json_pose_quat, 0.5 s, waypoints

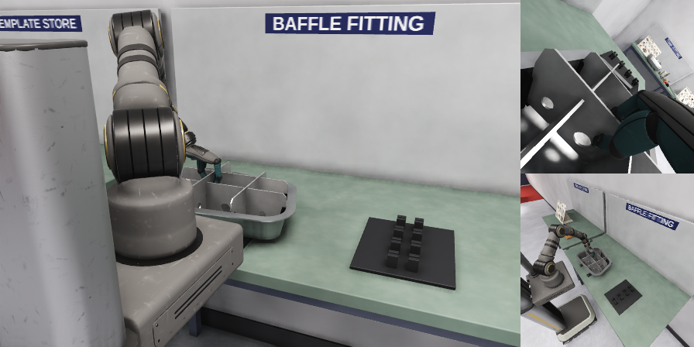R 459 137 82, -2 -12 -99, 6 -99 12, 0, tips 13 33 104, 20 42 105, 6 42 105. Base. Camera -422 -402 483, 86 39 -34, 41 -91 0
{"arm": {"position": [0.459, 0.137, 0.082], "rotation": [0.058, 0.998, 0.032, -0.011], "gripper": 0.000, "thumb": [0.013, 0.033, 0.104], "index": [0.020, 0.042, 0.105], "middle": [0.006, 0.042, 0.105]}, "base": [0.000, 0.000, 0.000]}

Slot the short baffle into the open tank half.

{"arm": {"position": [0.460, 0.137, 0.071], "rotation": [0.060, 0.998, 0.032, -0.012], "thumb": [0.014, 0.036, 0.102], "index": [0.019, 0.041, 0.104], "middle": [0.005, 0.040, 0.104]}}
